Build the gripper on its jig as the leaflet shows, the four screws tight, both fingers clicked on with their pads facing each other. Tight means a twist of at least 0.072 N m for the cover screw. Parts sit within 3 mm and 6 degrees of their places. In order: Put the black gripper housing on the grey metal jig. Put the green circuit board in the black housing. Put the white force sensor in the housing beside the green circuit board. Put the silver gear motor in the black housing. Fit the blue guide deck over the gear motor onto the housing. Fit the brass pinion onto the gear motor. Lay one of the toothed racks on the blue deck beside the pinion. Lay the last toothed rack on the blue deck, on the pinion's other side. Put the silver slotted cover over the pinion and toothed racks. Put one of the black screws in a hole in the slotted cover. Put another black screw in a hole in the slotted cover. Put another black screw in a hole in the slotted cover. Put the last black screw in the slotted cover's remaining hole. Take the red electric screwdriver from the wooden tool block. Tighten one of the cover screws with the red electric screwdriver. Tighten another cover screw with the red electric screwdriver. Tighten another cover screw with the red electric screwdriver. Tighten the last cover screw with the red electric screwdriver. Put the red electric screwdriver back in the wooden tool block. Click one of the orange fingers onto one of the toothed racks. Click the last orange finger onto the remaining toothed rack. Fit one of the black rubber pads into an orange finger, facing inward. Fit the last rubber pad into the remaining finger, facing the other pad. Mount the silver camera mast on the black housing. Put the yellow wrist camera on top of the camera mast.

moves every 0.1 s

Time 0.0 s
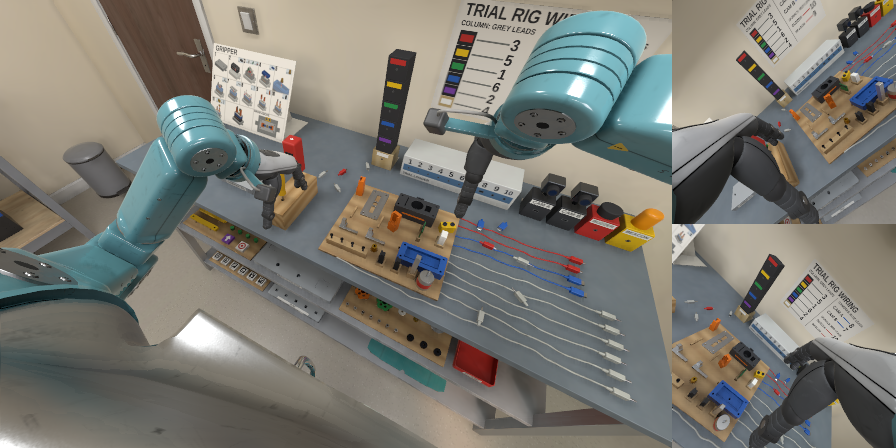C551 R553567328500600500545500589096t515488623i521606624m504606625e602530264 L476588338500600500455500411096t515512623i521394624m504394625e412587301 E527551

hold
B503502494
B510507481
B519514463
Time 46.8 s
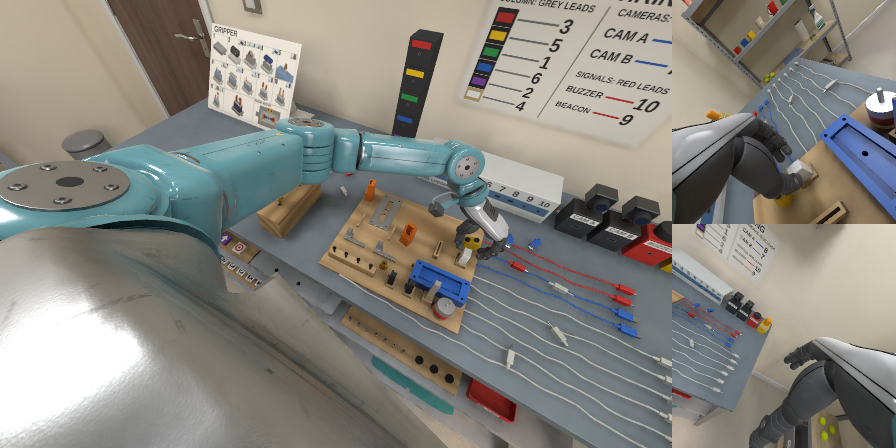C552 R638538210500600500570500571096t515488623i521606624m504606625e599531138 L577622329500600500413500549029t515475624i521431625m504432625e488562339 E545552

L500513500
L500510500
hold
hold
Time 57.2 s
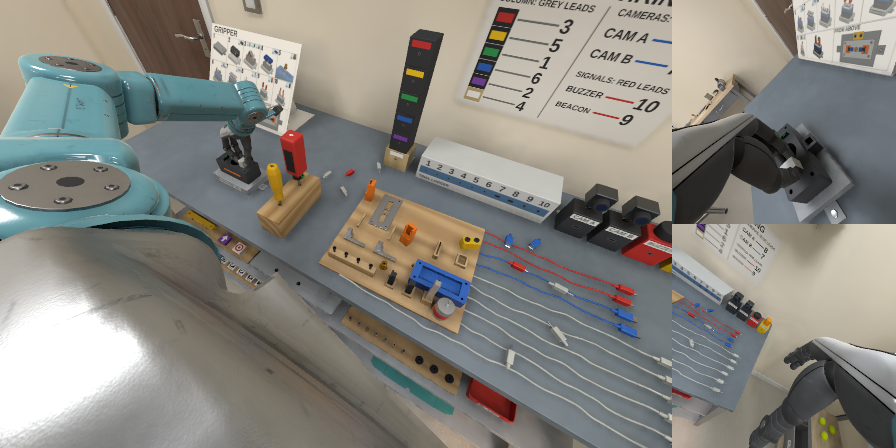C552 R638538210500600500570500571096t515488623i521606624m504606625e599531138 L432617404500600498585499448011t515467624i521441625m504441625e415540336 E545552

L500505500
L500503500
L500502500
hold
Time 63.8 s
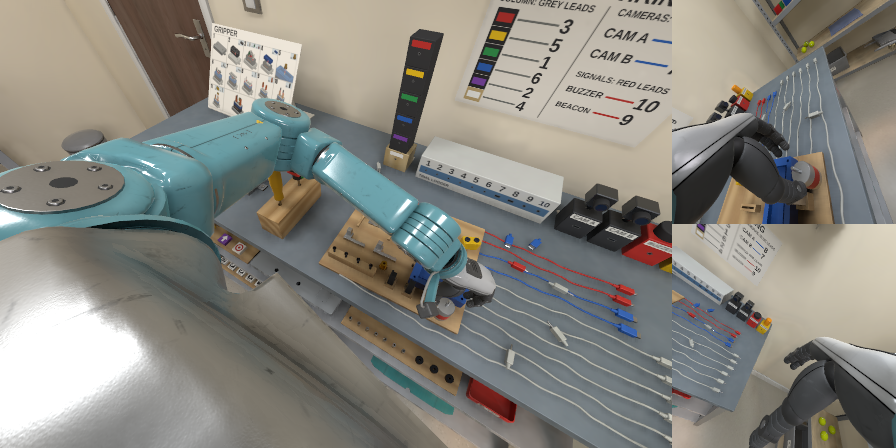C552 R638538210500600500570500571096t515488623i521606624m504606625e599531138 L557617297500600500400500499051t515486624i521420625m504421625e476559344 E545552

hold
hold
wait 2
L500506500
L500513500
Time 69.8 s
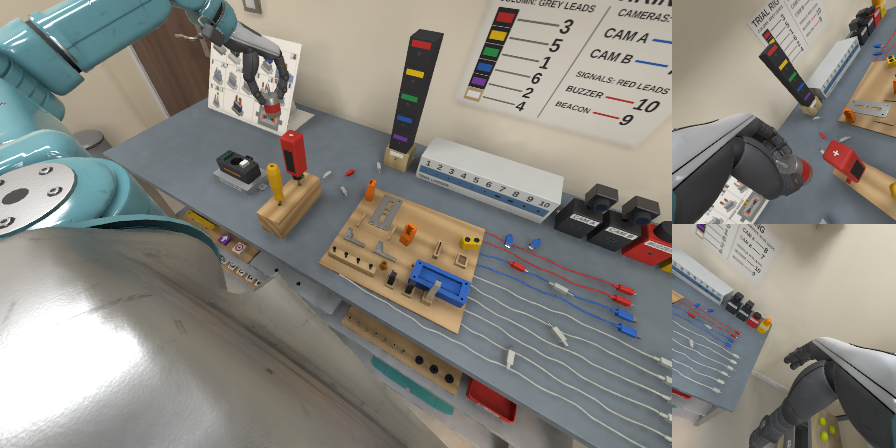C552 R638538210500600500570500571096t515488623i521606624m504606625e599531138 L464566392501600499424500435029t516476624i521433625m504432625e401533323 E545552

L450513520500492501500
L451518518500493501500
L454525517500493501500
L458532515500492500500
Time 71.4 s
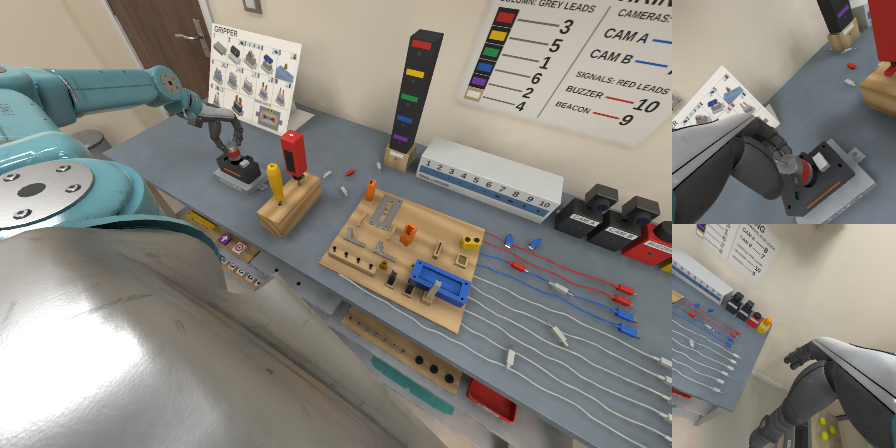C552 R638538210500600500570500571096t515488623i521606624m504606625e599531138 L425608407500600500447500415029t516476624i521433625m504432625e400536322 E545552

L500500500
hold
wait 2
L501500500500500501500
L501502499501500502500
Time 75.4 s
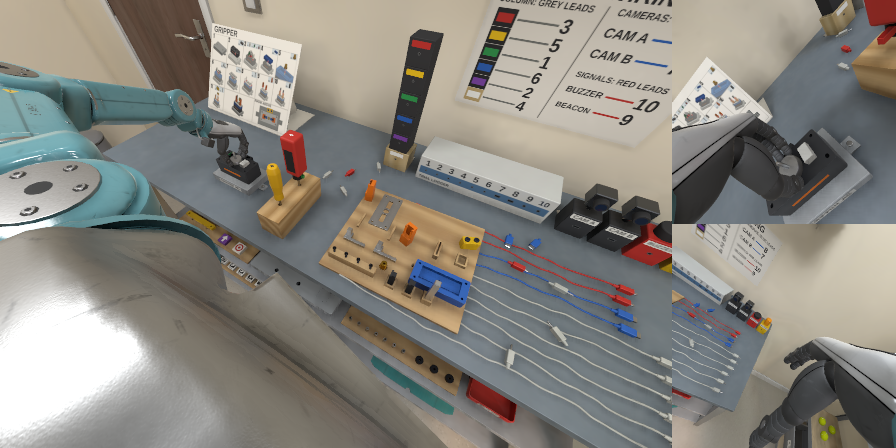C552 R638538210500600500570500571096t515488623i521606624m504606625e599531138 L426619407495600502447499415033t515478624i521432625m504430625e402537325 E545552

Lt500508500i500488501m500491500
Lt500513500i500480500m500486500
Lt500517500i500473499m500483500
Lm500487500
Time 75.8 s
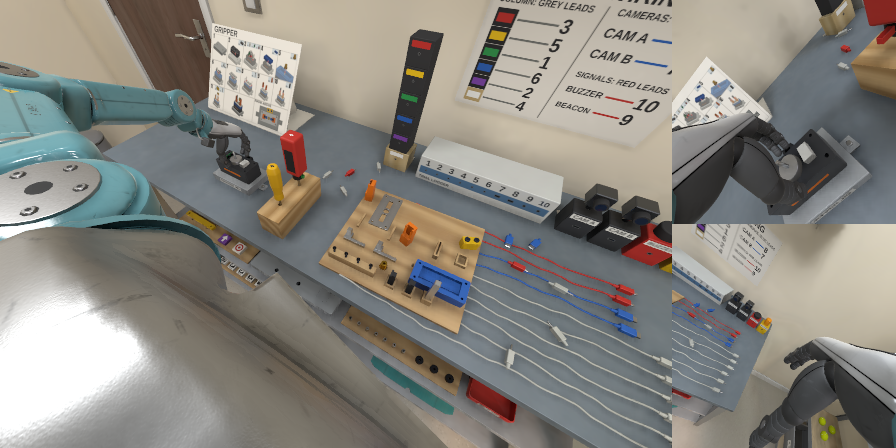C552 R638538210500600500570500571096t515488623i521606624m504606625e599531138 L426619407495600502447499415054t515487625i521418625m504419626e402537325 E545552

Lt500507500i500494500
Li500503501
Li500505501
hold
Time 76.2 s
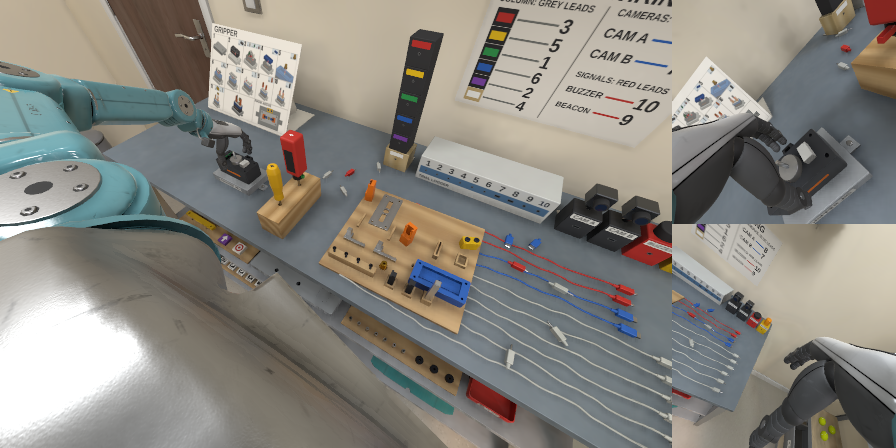C552 R638538210500600500570500571096t515488623i521606624m504606625e599531138 L426619407495600502447499415074t515497625i521408625m504409626e402537325 E545552

L500494500
L500484500
L500472499e490498490
L501462499e488498486
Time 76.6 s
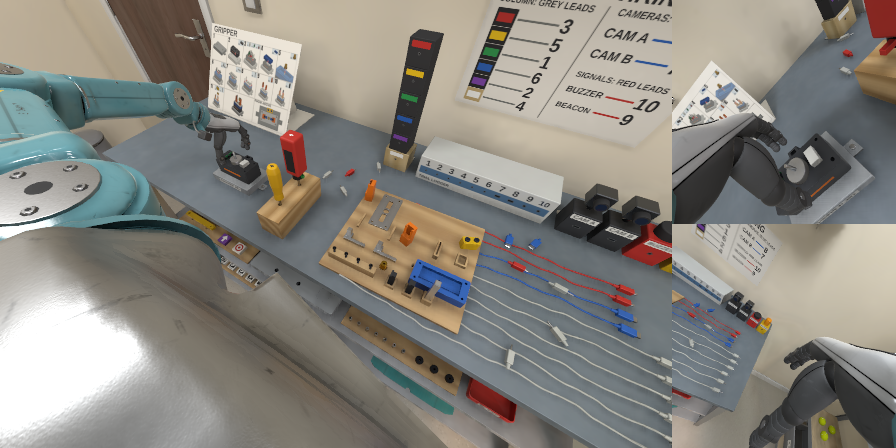C552 R638538210500600500570500571096t515488623i521606624m504606625e599531138 L426613407495600502447499415074t515497625i521409625m504409626e400536323 E545552

L505455499
L511451498
L518452495500499500500
L526454493
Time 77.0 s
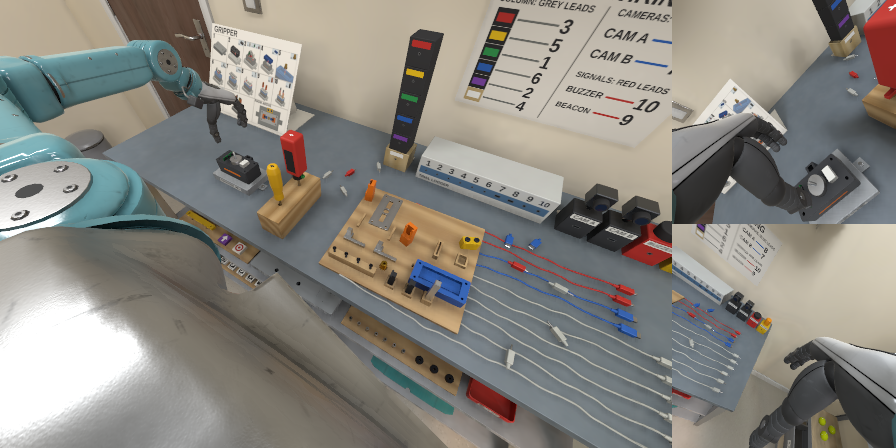C552 R638538210500600500570500571096t515488623i521606624m504606625e599531138 L430593406495600502448499415074t515497625i521409625m504409626e397534318 E545552

L535460491
L541467490499500499500
L546475488
L549481487
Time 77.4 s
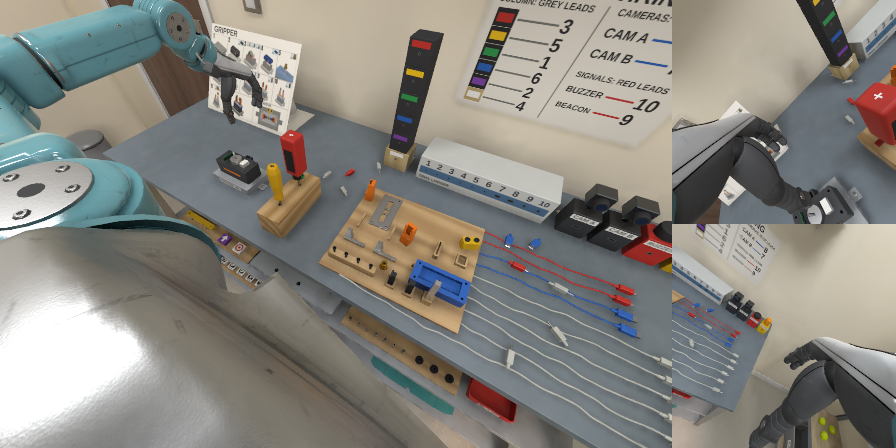C552 R638538210500600500570500571096t515488623i521606624m504606625e599531138 L447578402495600502448499414074t515497625i521409625m504409626e398532320 E545552

L551486486
L552490485500500499500
L552493483
L551495482
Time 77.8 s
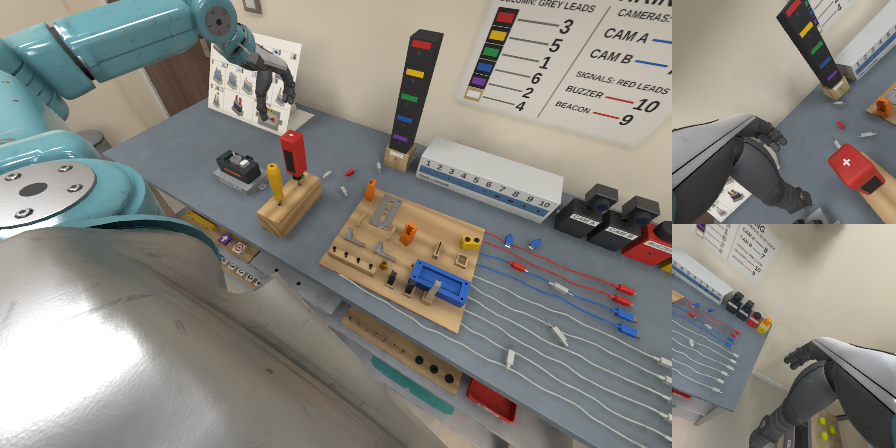C552 R638538210500600500570500571096t515488623i521606624m504606625e599531138 L468573395496600502448499414074t515497625i521409625m504409626e403533326 E545552

L551498480499499499500
L550500478
L549501476
L548501474
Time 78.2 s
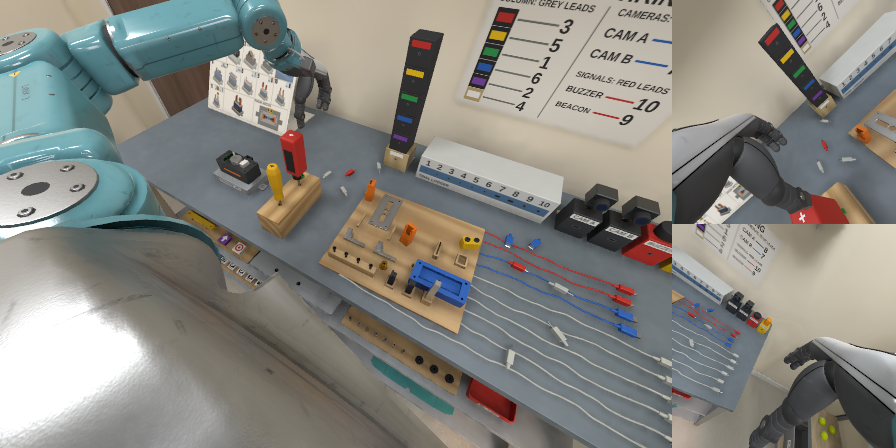C552 R638538210500600500570500571096t515488623i521606624m504606625e599531138 L490573386496600501449499414074t515497625i521409625m504409626e413534335 E545552

L547502472500500499500e528499520
L546503470
L544503469
L543505467
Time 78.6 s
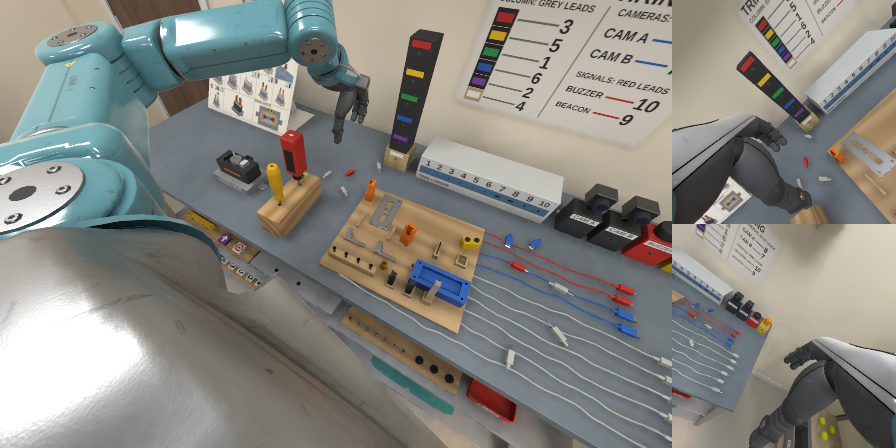C552 R638538210500600500570500571096t515488623i521606624m504606625e599531138 L509574374497600501449500414074t515497625i521409625m504409626e426534343 E545552

L542505466499500499500
L541507464
L539509462
L537510460500500499500
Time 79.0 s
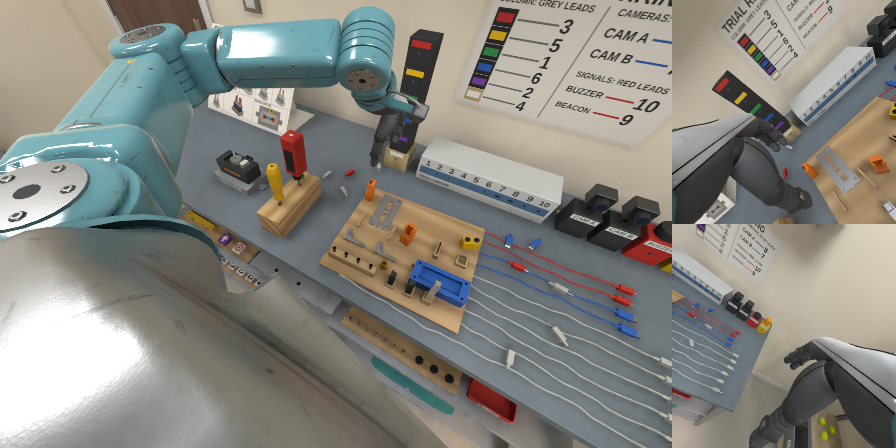C552 R638538210500600500570500571096t515488623i521606624m504606625e599531138 L525576361498600501450499414074t515497625i521409625m504409626e443536348 E545552

L535512460e544503506
L533514459
L532516459500499500500
L530519459
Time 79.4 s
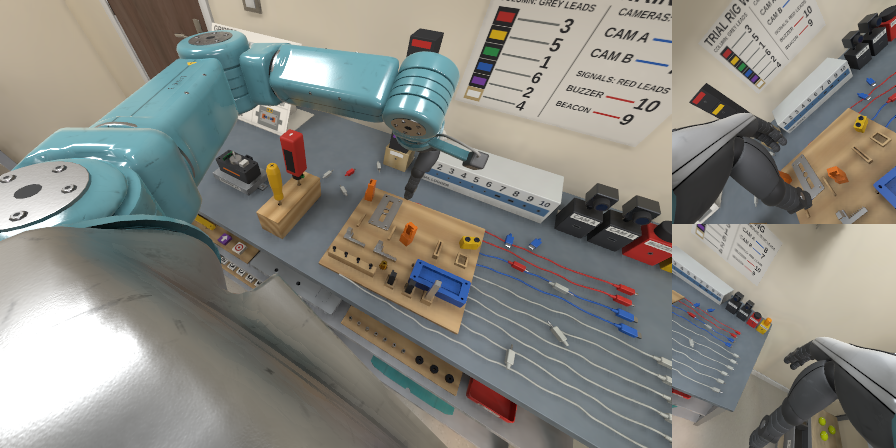C552 R638538210500600500570500571096t515488623i521606624m504606625e599531138 L539581343499600501450500413074t515497625i521409625m504409626e462538350 E545552

L530519459499500499500
L530518458499500499500e547511489
L528521460e545511486
L526528464
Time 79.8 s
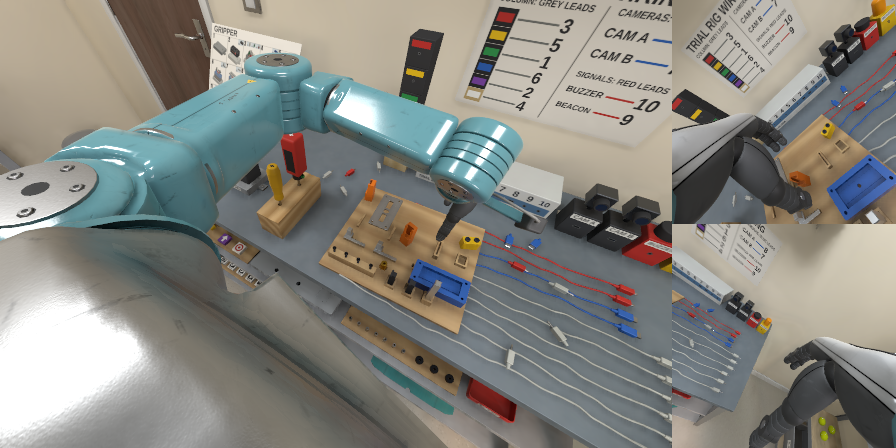C552 R638538210500600500570500571096t515488623i521606624m504606625e599531138 L552590326499600500451500413074t515497625i521409625m504409626e483544345 E545552

L521537470
L515543478500500499500
L510545486
L506542491e506520491
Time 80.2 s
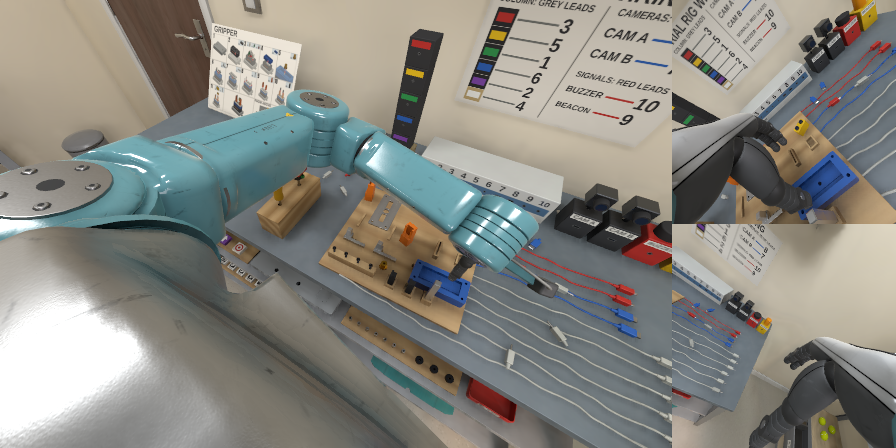C552 R638538210500600500570500571096t515488623i521606624m504606625e599531138 L561608314500600500451500413074t515497625i521409625m504409626e493554339 E545552

L503536495
L501529497
L501522499
L500515500
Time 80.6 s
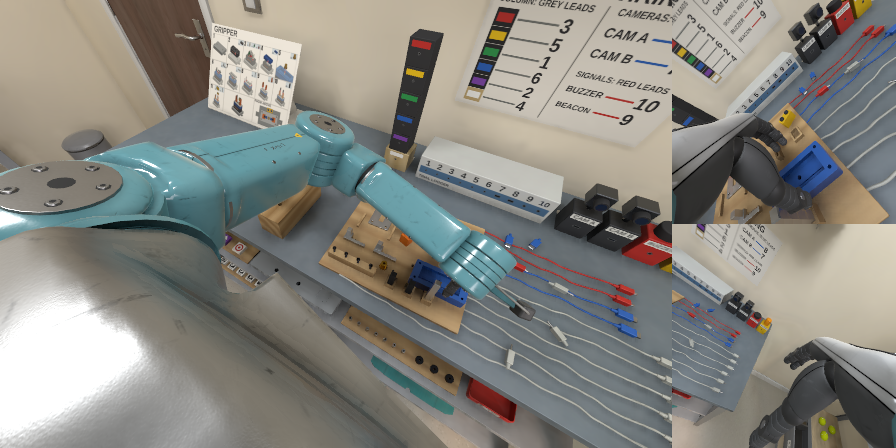C552 R638538210500600500570500571096t515488623i521606624m504606625e599531138 L562621313500600500451500413074t515497625i521409625m504409626e493561336 E545552

L500509499
L500505500
hold
L500501500
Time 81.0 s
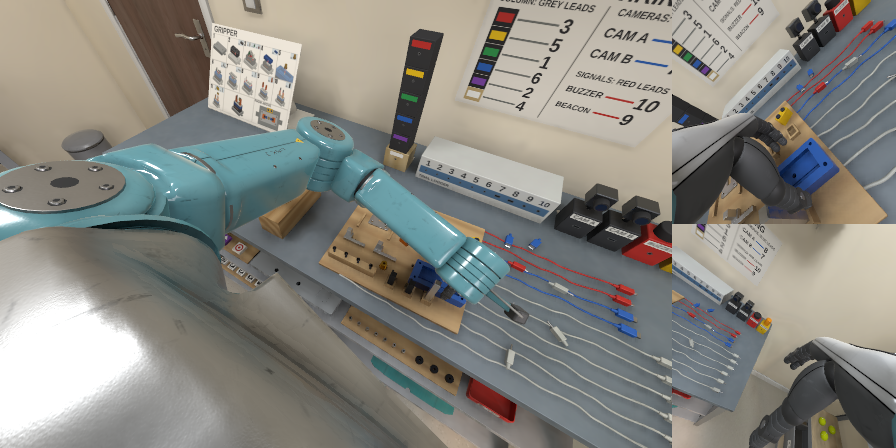C552 R638538210500600500570500571096t515488623i521606624m504606625e599531138 L562624313500600500451500413074t515497625i521409625m504409626e493562336 E545552

hold
L500500500
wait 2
L500505500
L501511500
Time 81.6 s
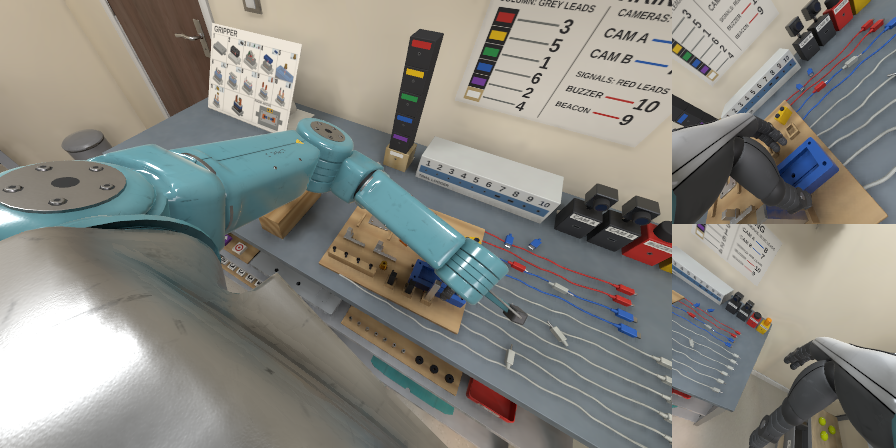C552 R638538210500600500570500571096t515488623i521606624m504606625e599531138 L562625313500600500451500413074t515497625i521409625m504409626e493562336 E545552

L501515500
L500515500e501504497
L500512500
L500508500
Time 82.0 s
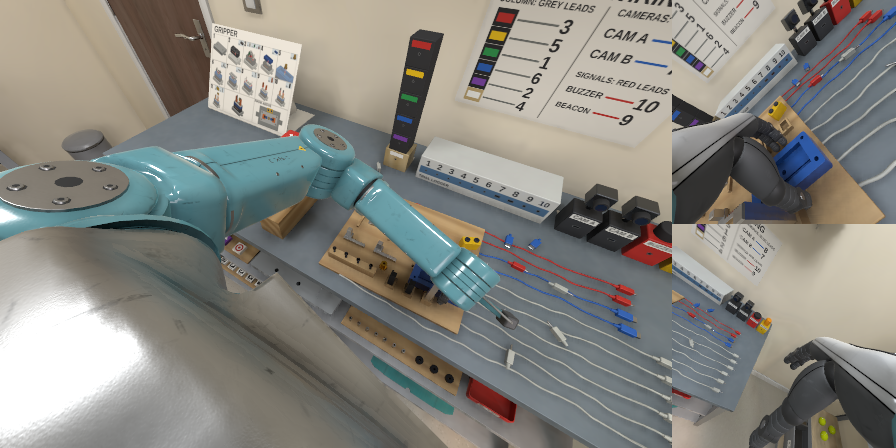C552 R638538210500600500570500571096t515488623i521606624m504606625e599531138 L562631313500600500451500413074t515497625i521409625m504409626e494565334 E545552

L500505500
L500502500
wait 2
Lt500496500i500506500m500505500
hold
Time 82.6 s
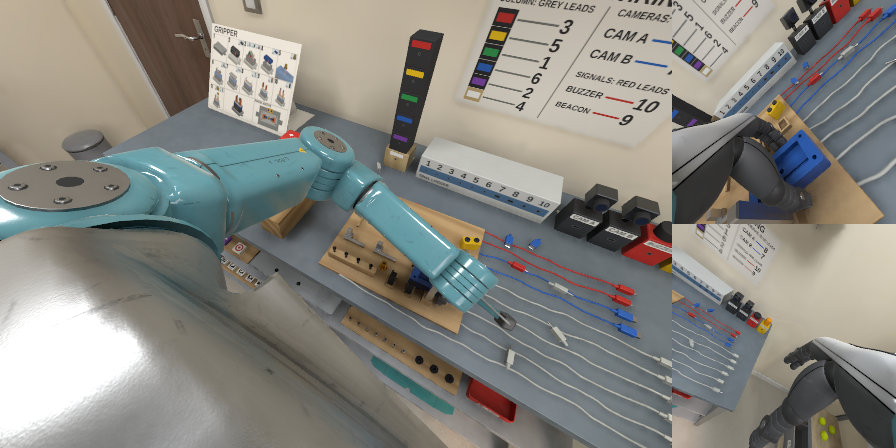C552 R638538210500600500570500571096t515488623i521606624m504606625e599531138 L562632313500600500451500413072t515497625i521410625m504410626e493565334 E545552

Lt500496500i500505500
Lt500496500i500505500m500505500
Lt500496500i500505500m500505500
Lt500496500i500505500m500505500
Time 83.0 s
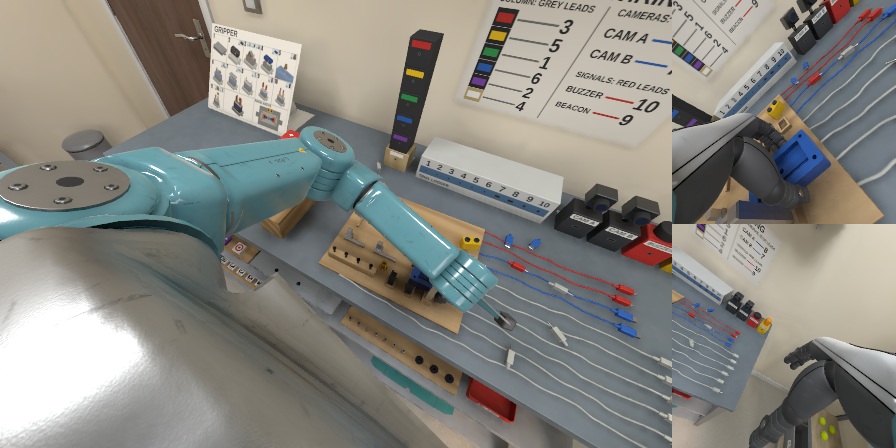C552 R638538210500600500570500571096t515488623i521606624m504606625e599531138 L562632313500600500451500413060t515492625i521417625m504416626e493565334 E545552

Lt500496500i500501500m500505500
Lt500496500i500499500m500506500
Lt500499500i500501500m500501500
Lt500491500i500507500m500503499
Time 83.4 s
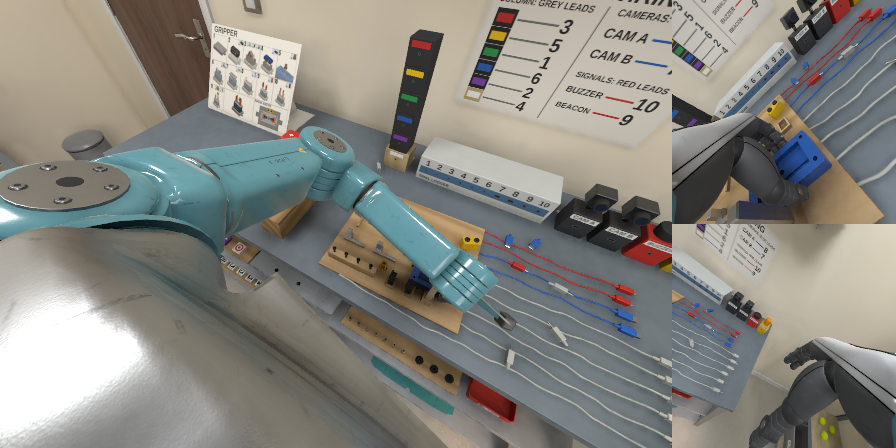C552 R638538210500600500570500571096t515488623i521606624m504606625e599531138 L562632313500600500451500413056t515490625i521419625m504419626e493565334 E545552

Lt501481498i500513499m501506498
Lt501475496i500515498m501508498
L500499500
L500497500t501475495i499517497m500510498
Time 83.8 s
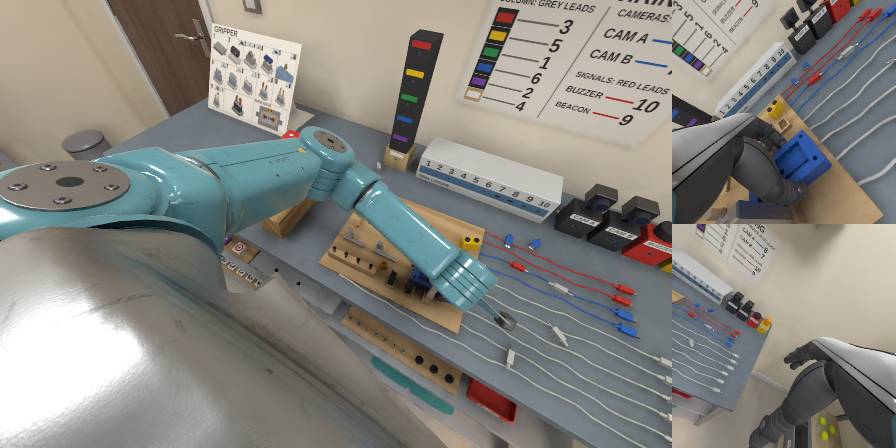C552 R638538210500600500570500571096t515488623i521606624m504606625e599531138 L562632313500600500451500413053t515487625i522420625m504420625e493565334 E545552

L500494500t501476496
L500490500
L500485501
L500479502
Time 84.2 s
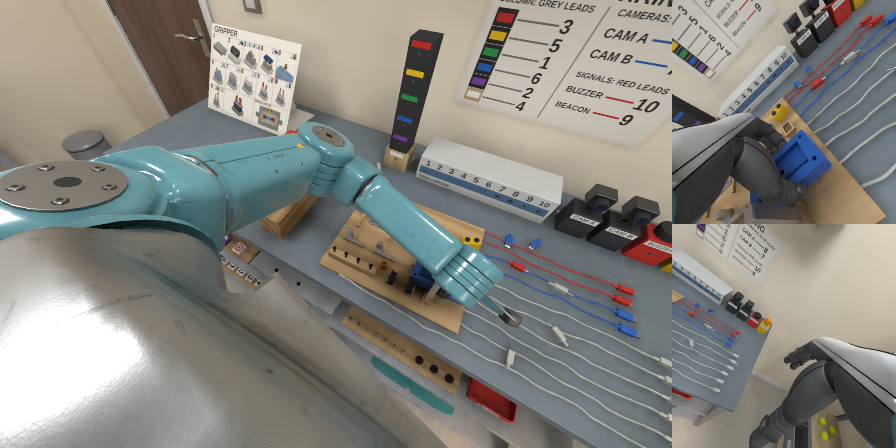C552 R638538210500600500570500571096t515488623i521606624m504606625e599531138 L562628313500600500451500413053t515488625i521421625m504420625e493564335 E545552

L498470503
L497462505e498479510
L494455509e494474513
L490452514e488473515
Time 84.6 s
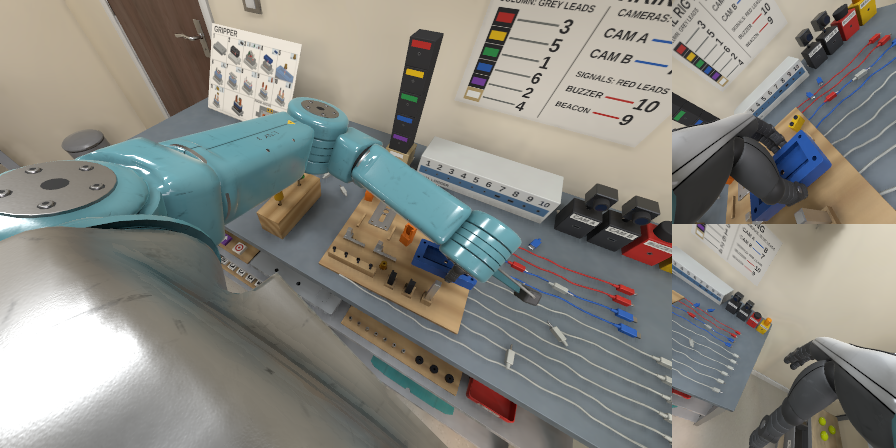C552 R638538210500600500570500571096t515488623i521606624m504606625e599531138 L560610316500600500451500413052t515488625i521421625m504420625e491556339 E545552

L486452520e481473516
L482455526e474473517
L479460530500500501500e469474516
L476464534
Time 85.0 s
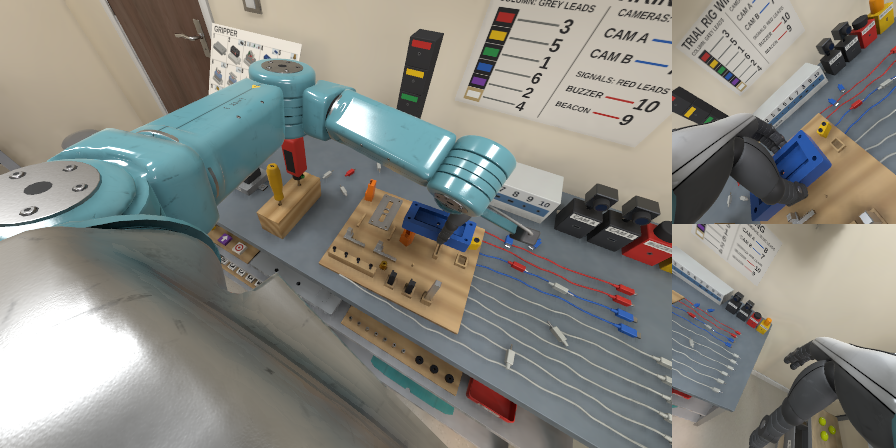C552 R638538210500600500570500571096t515488623i521606624m504606625e599531138 L552592327500600500451500413052t515488625i521421625m504420625e481545346 E545552

L474468537
L473472538500501501500
L472476540
L470480541
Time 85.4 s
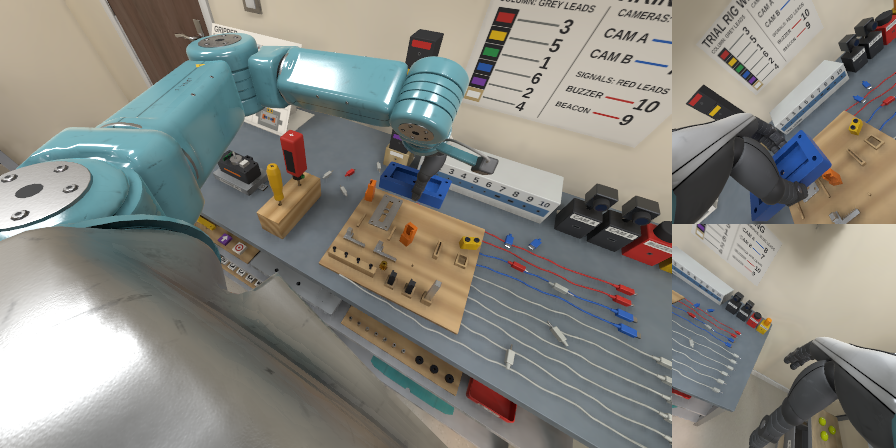C552 R638538210500600500570500571096t515488623i521606624m504606625e599531138 L540581343499600500450500413052t515488625i521421625m504420625e463538350 E545552

L468483541e452489500
L466485541e454490496
L464486540
L462488538
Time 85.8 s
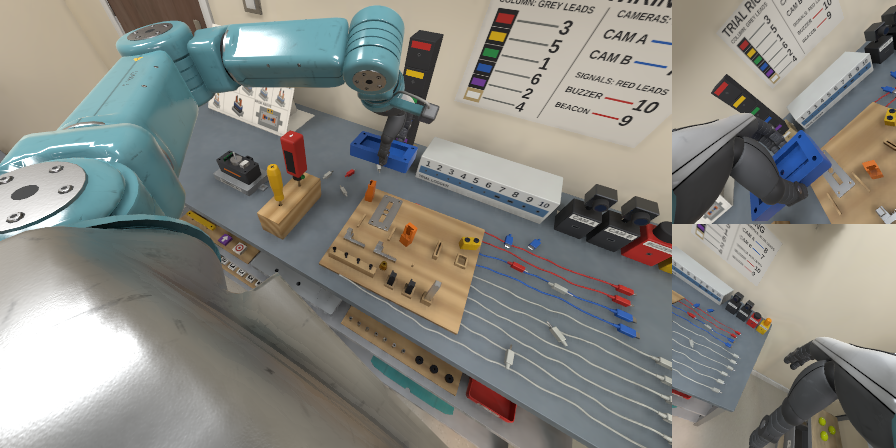C552 R638539210500600500570500571096t515488623i521606624m504606625e599531137 L528576358499600500450500413052t515488625i521421625m504420625e443535348 E545552

L460491537
L459492536501501500500t502475495
L458494534
L456494532
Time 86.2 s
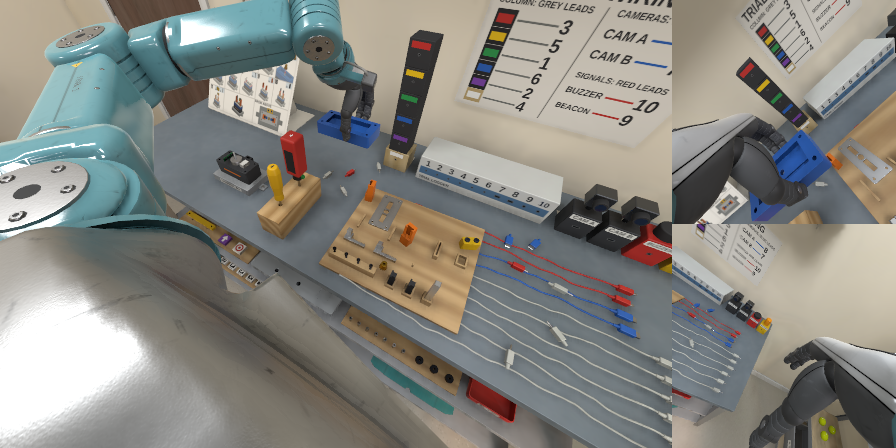C552 R638539210500600500570500571096t515488623i521606624m504606625e599531137 L510573374499600501449500414052t515488624i521421625m504420625e425534342 E545552

L455495530500500501500
L454497528
L452498527
L451498525
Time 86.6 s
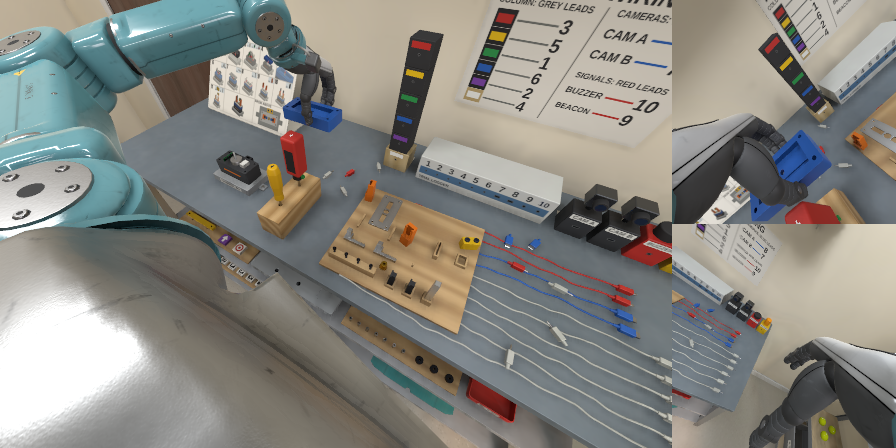C552 R638539210500600500570500571096t515488623i521606624m504606625e599531137 L488571387499600500449500414052t515488624i521421625m504420625e412534334 E545552

L450498523
L449499521e478500480
L449501519501500501500e480503482
L449504517
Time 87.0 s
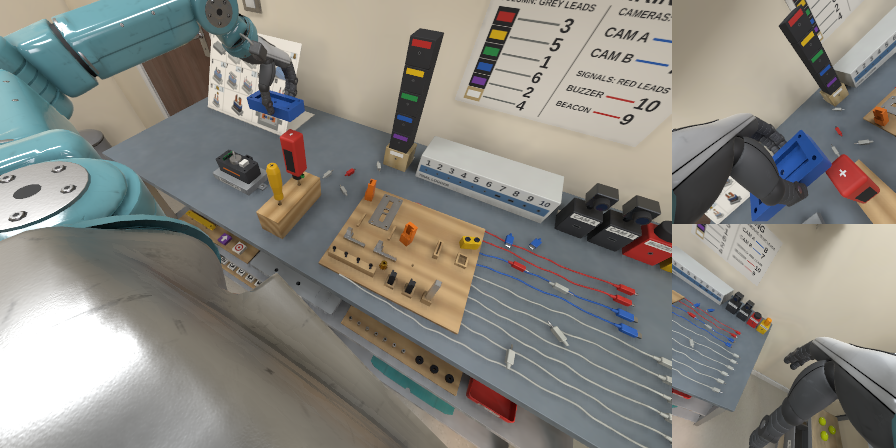C552 R638538210500600500570500571096t515488623i521606624m504606625e599531138 L469570395498600501449500414052t516488624i521421625m504420625e403533326 E545552

L448507515
L448512513
L450517513500501501500
L453523512
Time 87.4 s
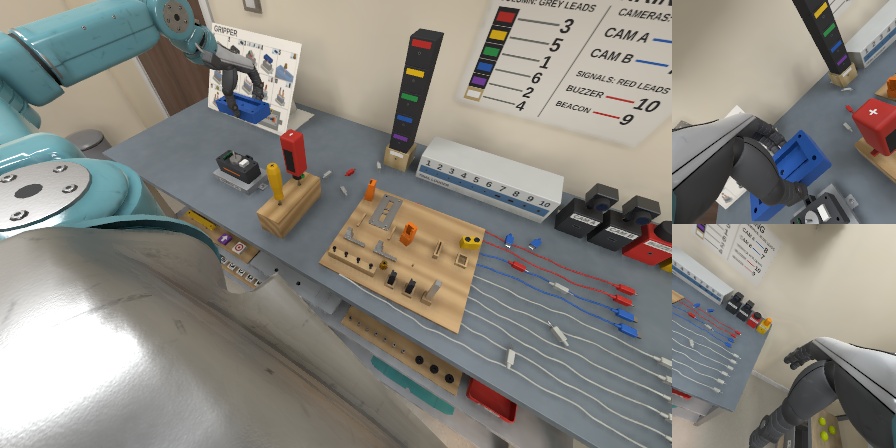C552 R638538210500600500570500571096t515488623i521606624m504606625e599531138 L444577402498600501448500415052t516488624i521421625m504420625e397533319 E545552

L458530511
L464536509
L472538507e499505499
L481538505e501507502
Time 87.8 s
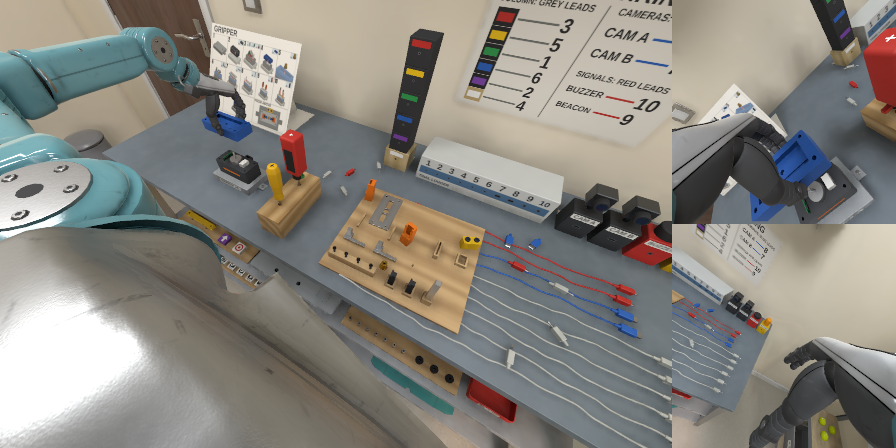C552 R638538210500600500570500571096t515488623i521606624m504606625e599531138 L431590405498600501448500415052t516488624i521421625m504420625e396534317 E545552

L490534503
L494529501
L497521500
L499515500
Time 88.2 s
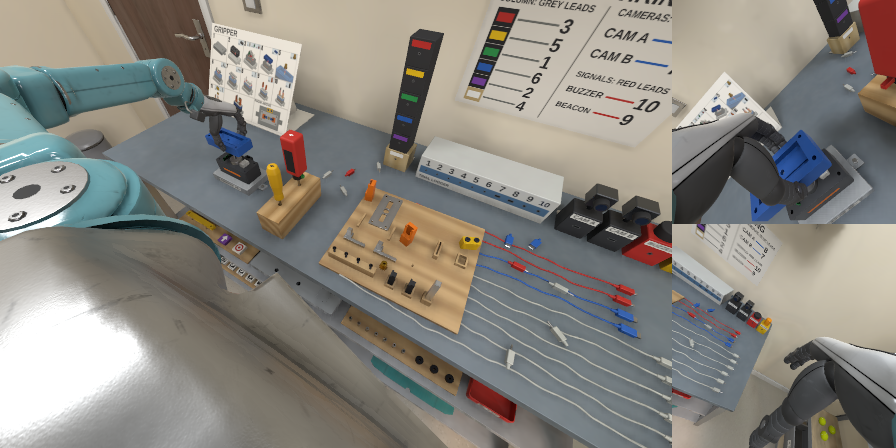C552 R638538210500600500570500571096t515488623i521606624m504606625e599531138 L428604406498600501448500415052t516488624i521421625m504420625e397535319 E545552

L500509500
L500504500
hold
L500500500
hold
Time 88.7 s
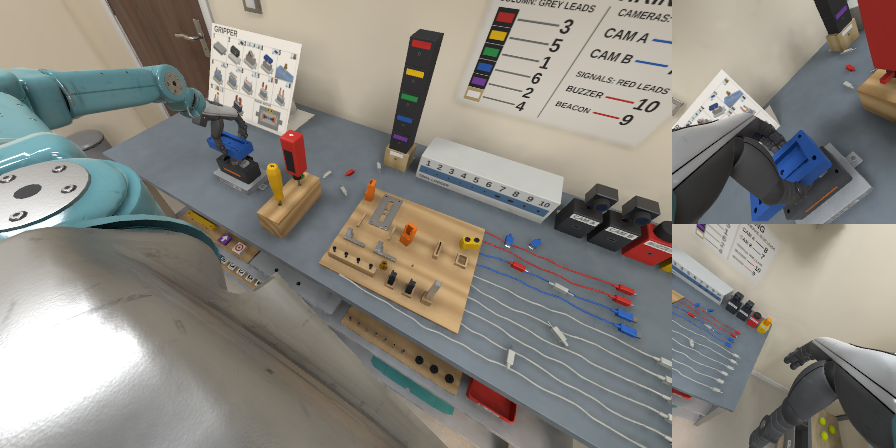C552 R638538210500600500570500571096t515488623i521606624m504606625e599531138 L428606406498600501448500415052t516488624i521421625m504420625e398536320 E545552

L500500500500501500500
hold
hold
hold
L501501500
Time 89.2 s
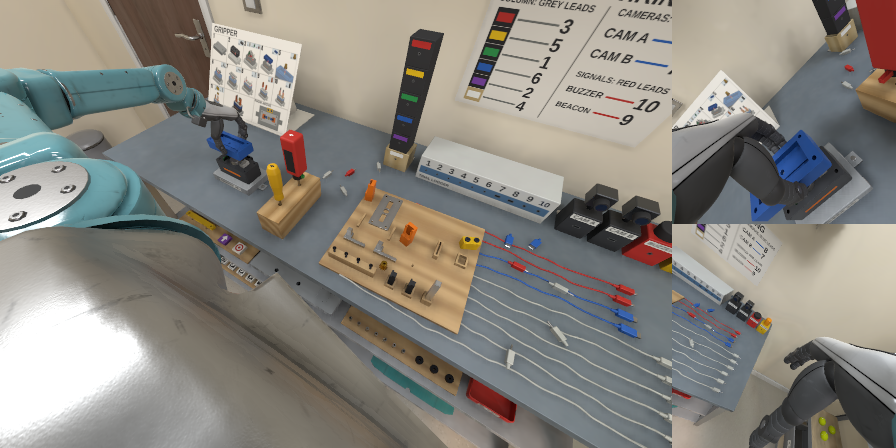C552 R638538210500600500570500571096t515488623i521606624m504606625e599531138 L428606406498600501447500415052t516488624i521421625m504420625e398536320 E545552

L501504499
L500505499
L500505499
L500505500
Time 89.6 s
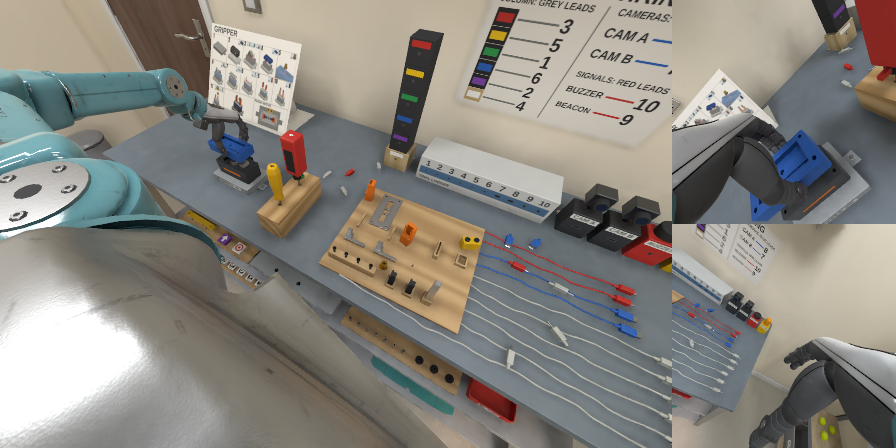C552 R638538210500600500570500571096t515488623i521606624m504606625e599531138 L428607405498600501447500415052t516488624i521421625m504420625e398536320 E545552

L500505500
L501505500501500500500
L500505499
L500504500
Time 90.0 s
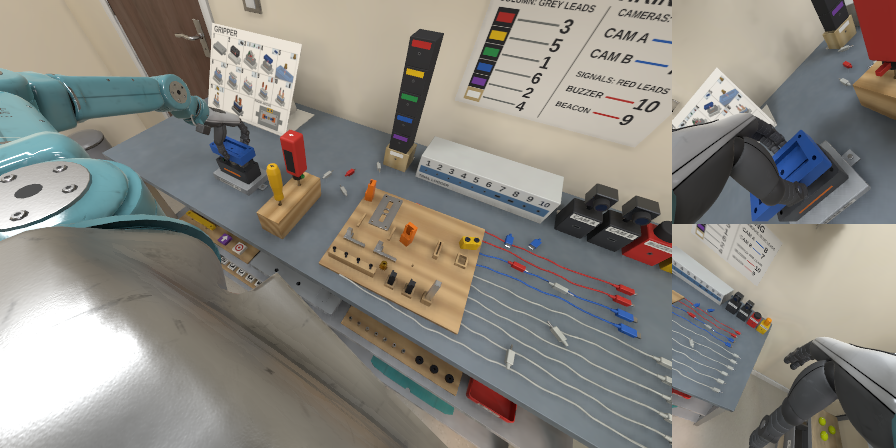C552 R638538210500600500570500571096t515488623i521606624m504606625e599531138 L428610405498600502447500415052t516488624i521421625m504420625e399536321 E545552

L500503500
L500502501
L500502500
L500502500
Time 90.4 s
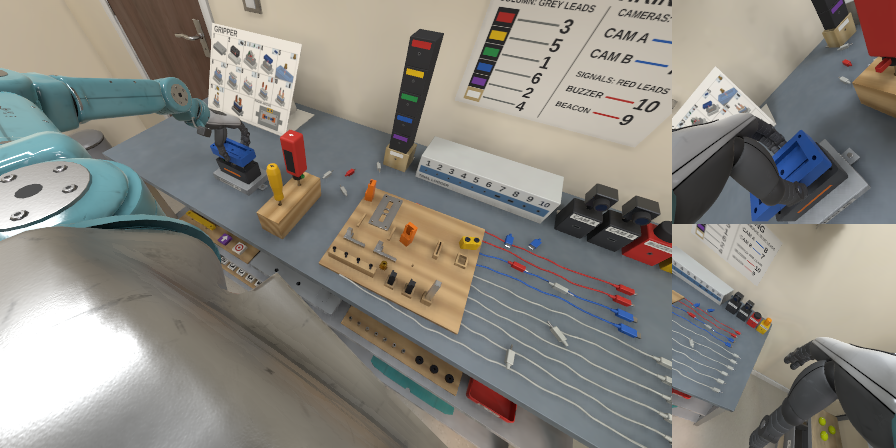C552 R638538210500600500570500571096t515488623i521606624m504606625e599531138 L428611406498600502447500415052t516488624i521421625m504420625e399536321 E545552

L500504500
L500505500
L500504500
L500504500
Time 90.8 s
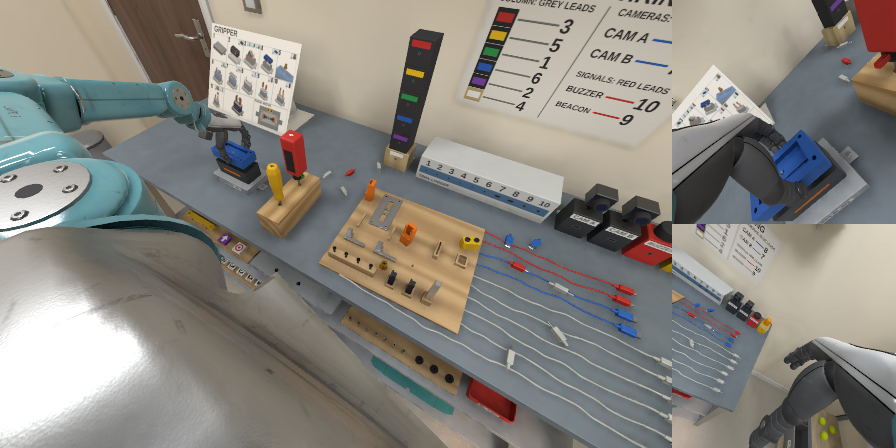C552 R638538210500600500570500571096t515488623i521606624m504606625e599531138 L428613406498600502447500415052t516488624i521421625m504420625e400537322 E545552

L500504500
L500505500
L500505500
L500504500
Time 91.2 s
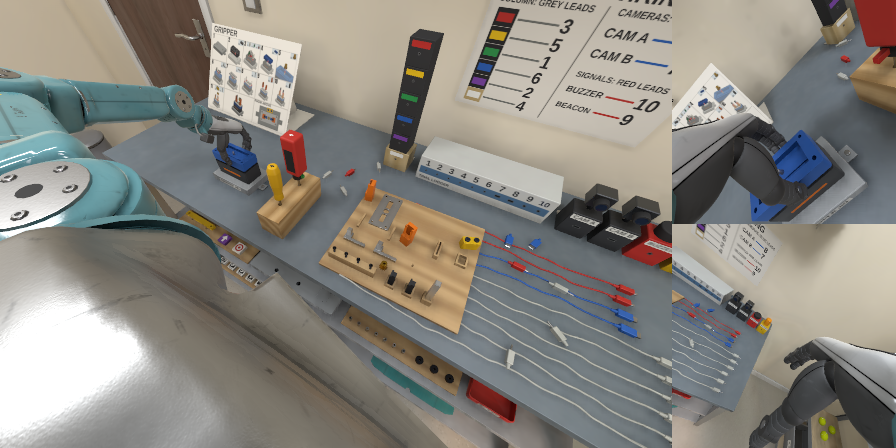C552 R638538210500600500570500571096t515488623i521606624m504606625e599531138 L428615406498600502447500415052t516488624i521421625m504420625e400537323 E545552

L500504500
L500503500
L500502500
hold
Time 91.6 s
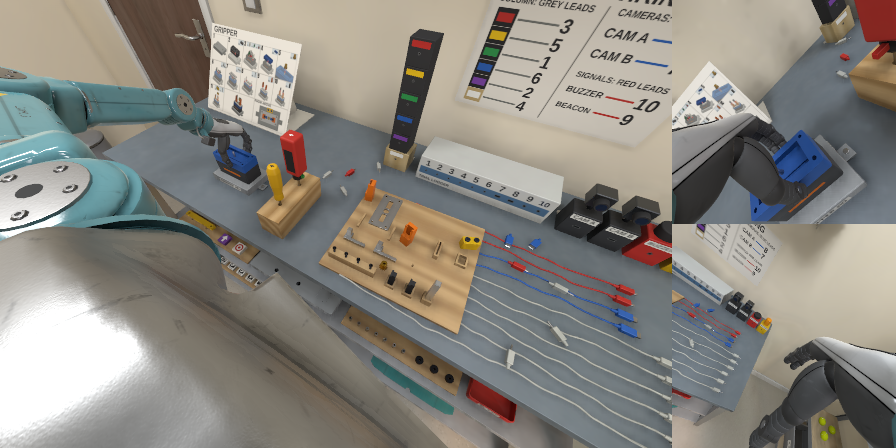C552 R638538210500600500570500571096t515488623i521606624m504606625e599531138 L428617406498600502447500415052t516488624i521421625m504420625e401537323 E545552

hold
L500501500t501481498i500512499m500507499
Lt500494500i500504500m500502500
Lt500501500i500499500m500499500
Lt500501500i500499500m500499500
L500501499t500501500i500498500m500498500
Lt500502500i500498500m500498500
Lt500505500i500494500m500494500
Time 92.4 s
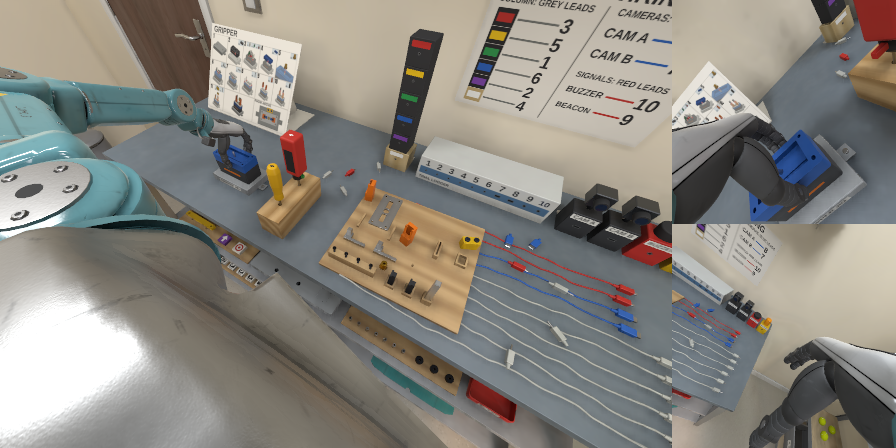C552 R638538210500600500570500571096t515488623i521606624m504606625e599531138 L428617405498600502447500415058t515491624i521418625m504418626e401537323 E545552

Li500493500m500494500
Lt500503500i500495500
hold
L500499500
